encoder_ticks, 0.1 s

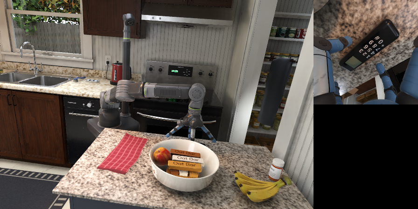R joints 16 63 77 55 120 -96 81, 620 142 956, 0 0 -100, -72 69 0, 76, tips 0 -46 146, 114 0 129, 0 46 146, -114 0 129. Camera 1206 -574 1444, -73 60 -32, 62 78 7
2234,2763,2921,2671,3409,960,2965,76,0,-46,146,114,0,129,0,46,146,-114,0,129

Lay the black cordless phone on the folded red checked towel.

2238,2777,2913,2686,3402,981,2970,76,0,-46,146,114,0,130,0,45,146,-114,0,129
